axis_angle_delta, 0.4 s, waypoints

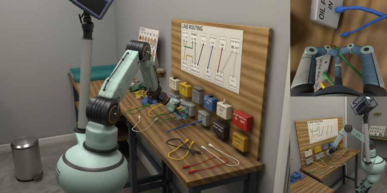R 535 258 44, 71 -31 -63, -58 25 -77, 8, tips 0 -10 129, 13 5 132, -12 5 132. Base. Camera -287 -1295 714, 32 90 -29, 94 -35 -2

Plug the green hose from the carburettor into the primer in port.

position: -0.2 0.8 0.7; rotation: -0.23 -0.59 0.77 3.2; gripper: 0.0; thumb: 0.0 0.1 0.1; index: -1.4 -0.3 -1.0; middle: 1.4 -0.3 -1.0
